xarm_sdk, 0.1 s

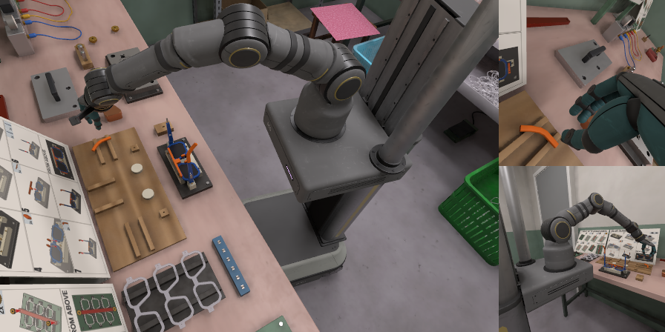R 625 -165 904, 6 3 -100, 42 -91 0, 18, tips 13 24 105, 20 54 106, 6 55 105. Base. Camera 461 498 1580, -23 -52 -82, -95 29 9
arm.set_servo_cartesian([624.6, -164.6, 904.2, 179.9, -3.7, 25.1])
arm.set_gripper_position(190)
arm.move_thumb(12.9, 24.1, 104.8)
arm.move_index(19.9, 54.4, 105.8)
arm.move_middle(5.6, 55.0, 105.4)
base.move(0.0, 0.0, 0.0)

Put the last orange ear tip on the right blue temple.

arm.set_servo_cartesian([629.3, -168.9, 868.7, 176.8, -0.1, 18.7])
arm.move_thumb(13.4, 23.7, 105.0)
base.move(0.1, 0.2, 0.0)
